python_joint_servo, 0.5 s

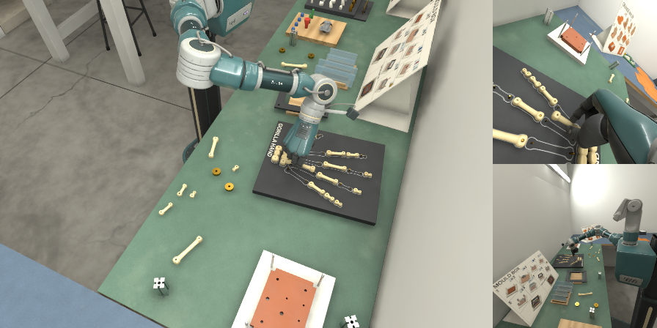R joints 103 44 -116 91 71 -95 126, 583 -290 59, -2 2 -100, 17 -98 -2, 0, tips 16 38 124, 17 57 126, 7 45 63, -10 43 56, -22 42 51. Torso joints 656. Base. Camera 845 -867 877, -38 47 -80, 79 62 -1
arm.servo_j([1.804, 0.763, -2.028, 1.580, 1.235, -1.653, 2.201])
arm.gripper.move(0.000)
arm.move_thumb(0.016, 0.038, 0.124)
arm.move_index(0.017, 0.057, 0.126)
arm.move_middle(0.007, 0.045, 0.063)
arm.move_ring(-0.010, 0.043, 0.056)
arm.move_little(-0.022, 0.042, 0.051)
torso.move(0.656)
base.move(0.000, 0.000, 0.000)

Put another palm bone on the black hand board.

arm.servo_j([1.808, 0.712, -2.051, 1.538, 1.300, -1.667, 2.274])
arm.move_thumb(0.018, 0.051, 0.119)
arm.move_index(0.018, 0.044, 0.121)
arm.move_little(-0.022, 0.042, 0.050)
